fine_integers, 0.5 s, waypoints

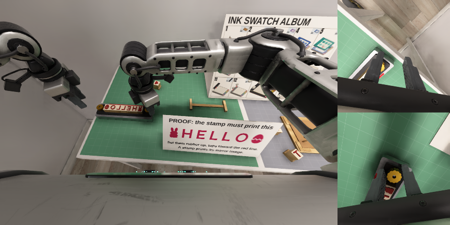R 349 77 48, 0 0 -100, -84 -55 0, 30. L 363 328 80, 0 0 -100, 90 44 0, 36. Base. Head 0 59. Camera 108 0 419, 52 0 -86, 0 -100 0
34920,7726,4814,27634,-14890,45,3014,36301,32750,8035,16567,26686,-87,3615,0,0,0,13,10288

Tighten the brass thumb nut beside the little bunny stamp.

34932,7710,4826,27622,-14913,46,2175,36301,32748,8031,16568,26686,-87,3615,-19,1,-1,12,10285
